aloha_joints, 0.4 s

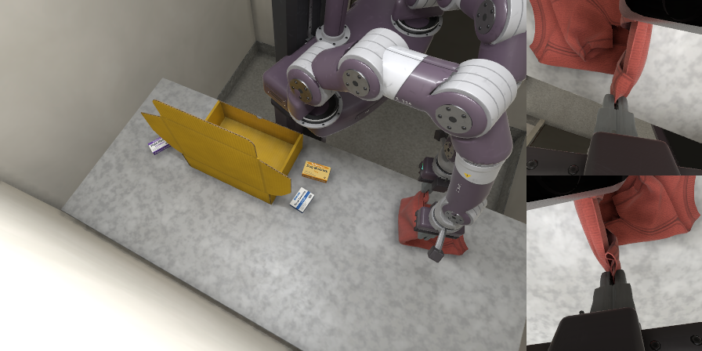R joints -4 46 16 101 -1 17 -119, 443 -164 146, 0 0 -100, 83 56 0, 4. L joints -38 54 4 106 2 16 -20, 370 -54 144, 0 -1 -100, -83 -56 1, 3. Torso joints 884. Base. Camera 379 -567 1047, -35 22 -91, 67 74 -8
[-0.660, 0.934, 0.067, 1.850, 0.030, 0.285, -0.341, 0.03, -0.070, 0.805, 0.287, 1.756, -0.017, 0.294, -2.082, 0.04, 0.884, 0.000, 0.000, 0.000]

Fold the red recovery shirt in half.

[-0.580, 0.971, 0.062, 1.800, 0.057, 0.308, -0.447, 0.00, -0.110, 0.893, 0.247, 1.633, -0.026, 0.378, -2.035, 0.00, 0.884, 0.000, 0.000, 0.000]
